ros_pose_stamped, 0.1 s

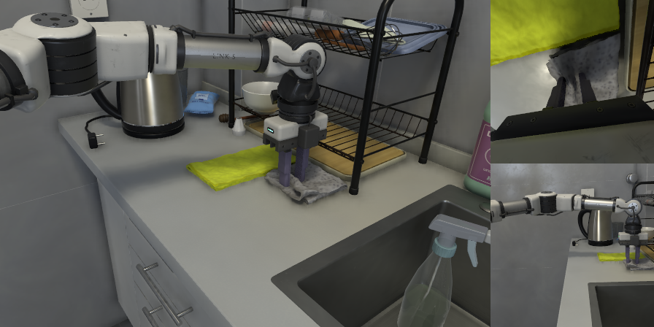R 792 -360 20, 0 0 -100, 67 -74 0, 26. Camera 125 -369 379, 88 13 -45, 15 -99 1
pose: {position: {x: 0.7925, y: -0.3598, z: 0.0197}, orientation: {x: 0.933, y: 0.359, z: 0.000, w: 0.002}}
gripper: {position: 0.0262}

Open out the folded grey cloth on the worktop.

pose: {position: {x: 0.7925, y: -0.3597, z: 0.0187}, orientation: {x: 0.933, y: 0.359, z: 0.000, w: 0.002}}
gripper: {position: 0.0162}
